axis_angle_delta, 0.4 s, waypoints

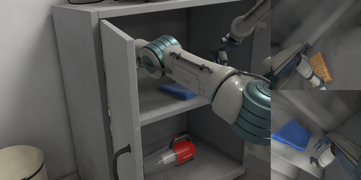R 566 -314 108, 0 1 -100, 98 -17 0, 30, tips 15 25 122, 21 70 123, 4 70 123, -12 70 120, -27 72 108. L 795 94 44, 12 -4 -99, -95 30 -12, 93, tips 15 32 109, 21 -124 105, 4 -125 110, -13 -126 105, -30 -119 84. Camera -177 673 492, 76 -54 -36, -60 -80 -7

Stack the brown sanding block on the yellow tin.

right position: 0.0 0.0 0.0; gripper: 3.1; thumb: -0.1 0.1 0.0; index: 0.0 0.0 0.0; middle: 0.0 0.0 0.0; ring: 0.0 0.0 0.0; little: 0.0 0.0 0.0
left position: 0.1 0.1 -2.3; rotation: -0.25 -0.82 -0.52 0.2; thumb: 0.0 -0.8 0.5; index: 0.0 0.4 0.3; middle: 0.0 0.4 0.2; ring: 0.0 0.3 0.2; little: 0.1 0.1 0.1
